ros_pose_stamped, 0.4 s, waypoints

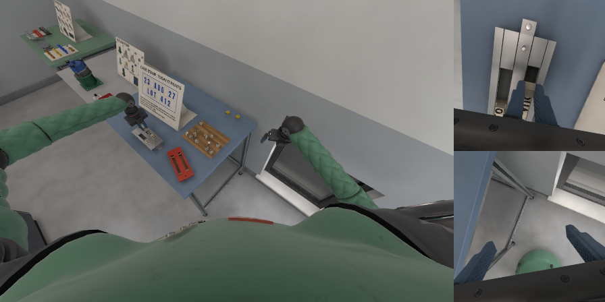R 583 -309 107, 28 8 -96, -18 -98 -13, 110. L 808 452 59, 0 0 -100, 69 -72 0, 15. Base. Camera 130 -6 798, 52 -5 -85, -10 -99 0
right_pose: {position: {x: 0.5830, y: -0.3090, z: 0.1075}, orientation: {x: -0.984, y: 0.097, z: -0.136, w: 0.055}}
right_gripper: {position: 0.1100}
left_pose: {position: {x: 0.8076, y: 0.4518, z: 0.0592}, orientation: {x: 0.928, y: 0.372, z: 0.002, w: 0.002}}
left_gripper: {position: 0.0152}
base: {forward: 0.0000, left: 0.0000, turn_left: 0.000}

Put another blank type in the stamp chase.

right_pose: {position: {x: 0.5833, y: -0.3090, z: 0.1073}, orientation: {x: -0.984, y: 0.098, z: -0.135, w: 0.055}}
left_pose: {position: {x: 0.8056, y: 0.4475, z: 0.0472}, orientation: {x: 0.928, y: 0.372, z: 0.001, w: 0.002}}
left_gripper: {position: 0.0093}
